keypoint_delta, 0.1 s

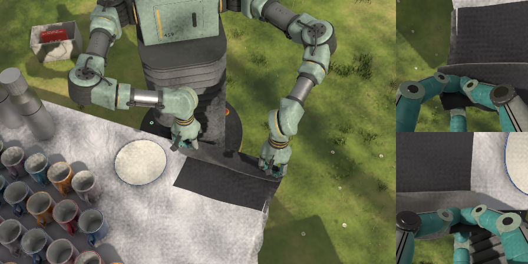R -90 1162 729, 0 100 0, -63 0 78, 0, tips 0 -9 143, 4 2 142, -7 4 142. L 180 1161 619, -5 99 -11, -99 -7 -14, 0, tips 0 1 145, 7 -5 143, -5 -9 145. Camera 1278, -4 83 56, 100 5 0

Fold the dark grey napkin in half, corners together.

R488531469515501492490500523t500520487i476486479m524486479 L489531473470497494531501503t500475481i473516477m527521474
